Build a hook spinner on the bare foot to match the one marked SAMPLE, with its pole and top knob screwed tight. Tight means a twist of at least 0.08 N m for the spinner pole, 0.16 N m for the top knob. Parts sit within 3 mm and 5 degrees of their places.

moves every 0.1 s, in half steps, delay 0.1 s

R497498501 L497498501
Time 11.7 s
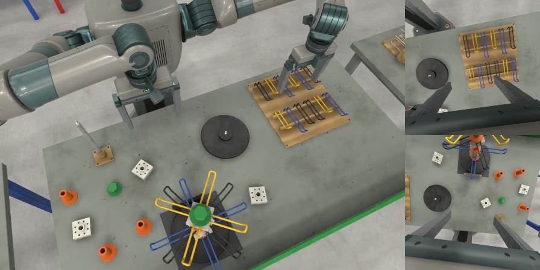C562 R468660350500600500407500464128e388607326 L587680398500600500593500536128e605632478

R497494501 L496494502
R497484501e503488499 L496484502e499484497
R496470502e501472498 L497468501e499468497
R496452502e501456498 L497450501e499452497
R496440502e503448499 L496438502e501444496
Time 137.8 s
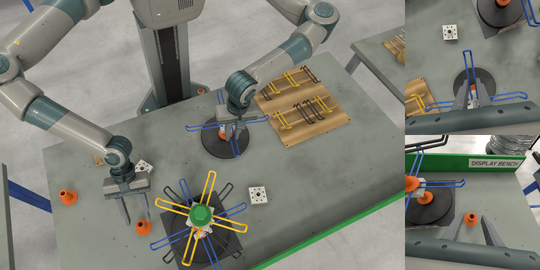C562 R452718289511584447402500480052e377623361 L530708360501600494401500484021e592634422

L500512503
L500512503
L500512503
L502510501
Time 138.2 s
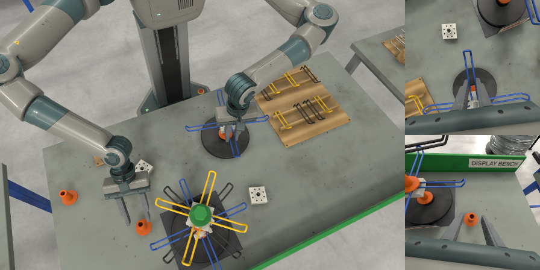C562 R452718289511584447402500480052e377623361 L530711360501600494401500484021e591635422

L502510501
L502510501
L500510503
L500508503
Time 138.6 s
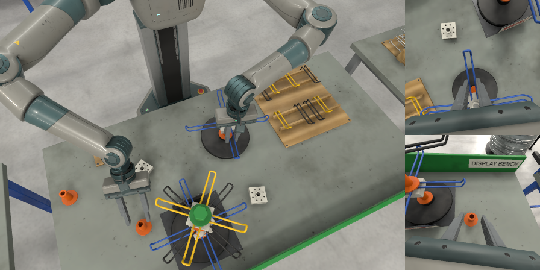C562 R452718289511584447402500480052e377623361 L530713359501600494401500484021e591637422

hold
hold
hold
L500498503500502500517
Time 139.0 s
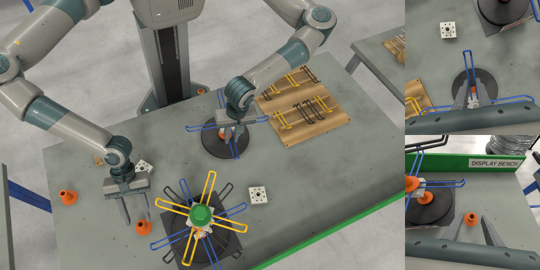C562 R452718289511584447402500480052e377623361 L530714359501600494401500484021e591637422

hold
hold
hold
R500498503 L502496501
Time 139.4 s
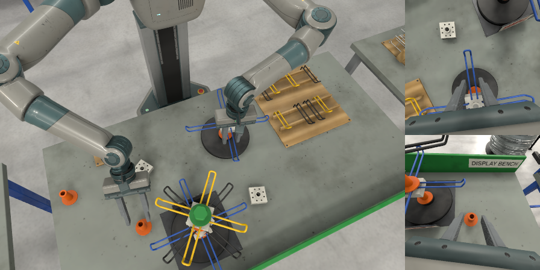C562 R452718289511584447402500480052e377623361 L530714359501600494401500485038e591637422

R502504501 L503484502
R501514498 L503468502
R503528492 L514438501500498500500e508462503
R505542489 L526414499500496500500e514444508
